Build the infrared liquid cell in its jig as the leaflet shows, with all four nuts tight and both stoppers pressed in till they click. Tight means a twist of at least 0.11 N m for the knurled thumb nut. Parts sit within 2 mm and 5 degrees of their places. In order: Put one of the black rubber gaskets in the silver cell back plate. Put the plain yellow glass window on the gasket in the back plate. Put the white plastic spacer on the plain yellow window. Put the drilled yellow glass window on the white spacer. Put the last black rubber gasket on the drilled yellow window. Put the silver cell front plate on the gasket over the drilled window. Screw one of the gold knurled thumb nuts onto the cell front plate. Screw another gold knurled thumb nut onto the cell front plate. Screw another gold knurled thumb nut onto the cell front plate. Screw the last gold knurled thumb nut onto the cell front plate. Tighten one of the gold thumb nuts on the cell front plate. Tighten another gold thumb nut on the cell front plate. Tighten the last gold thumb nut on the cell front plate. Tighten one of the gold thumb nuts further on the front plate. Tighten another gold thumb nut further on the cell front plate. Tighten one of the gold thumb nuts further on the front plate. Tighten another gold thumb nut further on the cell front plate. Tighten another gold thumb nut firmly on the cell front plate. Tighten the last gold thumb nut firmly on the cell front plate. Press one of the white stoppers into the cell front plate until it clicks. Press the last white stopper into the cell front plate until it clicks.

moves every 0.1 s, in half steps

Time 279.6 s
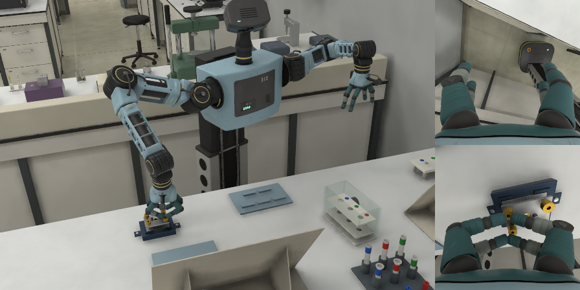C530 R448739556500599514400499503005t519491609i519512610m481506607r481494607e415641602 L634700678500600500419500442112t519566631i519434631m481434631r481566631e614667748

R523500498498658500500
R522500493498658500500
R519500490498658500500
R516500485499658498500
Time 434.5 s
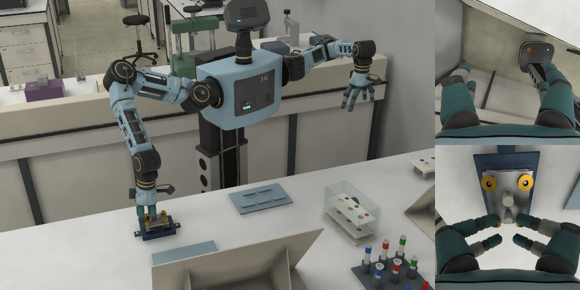C530 R431740552487599497524500403021t519482609i519520608m481516609r481483608e414638608 L634700678500600500419500442112t519566631i519434631m481434631r481566631e614667748

Rr500498501
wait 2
R500490500i500502502
R500476502t500499500i500503502m500502500r500499500
R500450502
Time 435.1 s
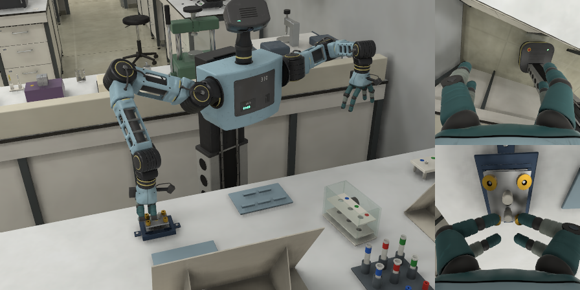C530 R431738552487599497524500403025t519482609i519522610m481518609r481482609e414637608 L634700678500600500419500442112t519566631i519434631m481434631r481566631e614667748

R500428502501500496500t500494500i500506500m500507500r500494500
R500410502502500490500i500502499
R500402500504500484500t500495500r500494500
R500408500505500481500t500496501i500501500m500504501r500496501
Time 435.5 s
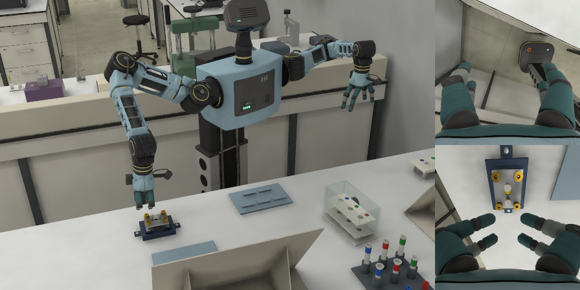C530 R431725552491600498524500403033t519476609i519525610m481524609r481476609e415633615 L634700678500600500419500442112t519566631i519434631m481434631r481566631e614667748

R500422502504500483500i500501501e484516546
R501444502503500486500e479534536
R500462502502500490500m500501501r500499501e477542525
R500480500e484532513
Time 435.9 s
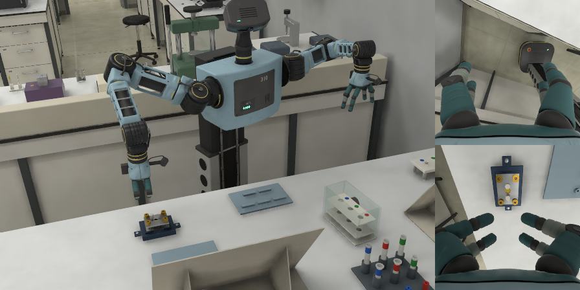C530 R431716552499600499524500403036t519474610i519526610m481526610r481474610e412636622 L634700678500600500419500442112t519566631i519434631m481434631r481566631e614667748

hold
hold
hold
hold
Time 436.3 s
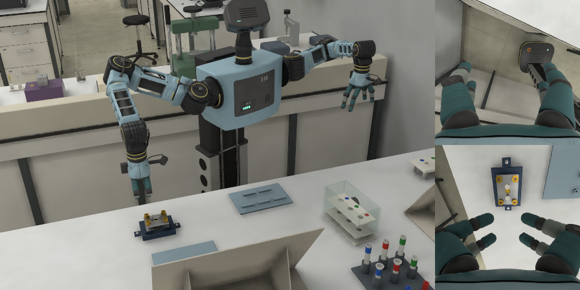C530 R431715552499600500524500403036t519474610i519526611m481526611r481474610e411639622 L634700678500600500419500442112t519566631i519434631m481434631r481566631e614667748

hold
hold
hold
hold
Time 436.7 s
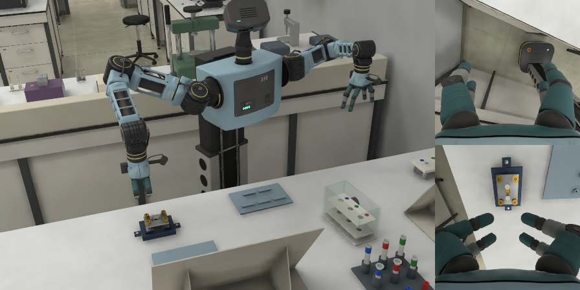C530 R431715552500600500524500403036t519474610i519526611m481526611r481474610e411639622 L634700678500600500419500442112t519566631i519434631m481434631r481566631e614667748

hold
hold
hold
hold
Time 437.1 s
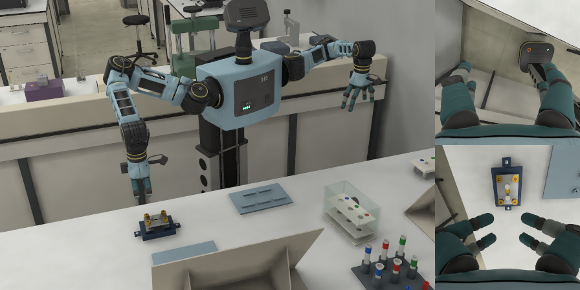C530 R431715552499600500524500403036t519474610i519526611m481526611r481474610e411639622 L634700678500600500419500442112t519566631i519434631m481434631r481566631e614667748

done
